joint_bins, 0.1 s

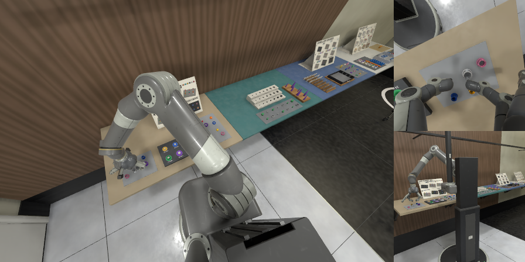R joints -26 48 34 105 -53 45 -2, 383 432 71, 1 1 -100, 27 96 2, 24, tips 0 -25 158, 30 125 157, 0 23 160, -30 125 157. Torso joints 862. Base. Camera 9 137 871, 55 -16 -82, -28 -96 0

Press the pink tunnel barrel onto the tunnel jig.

120 133 127 117 129 133 132 42 128 128 128 128 128 128 128 128 128 128 128 128 128 128 128 128
